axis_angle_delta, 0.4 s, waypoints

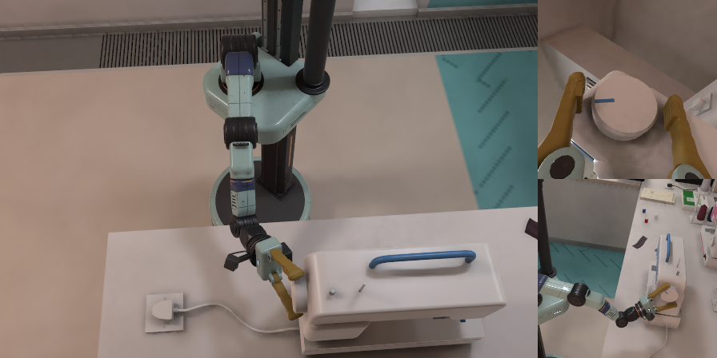R 413 468 236, 29 87 41, 31 31 -90, 100. Camera 620 578 1164, -35 -30 -89, -66 75 0

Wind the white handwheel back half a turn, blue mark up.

position: -0.1 0.0 0.0; rotation: 0.99 0.00 0.11 0.2; gripper: 5.5
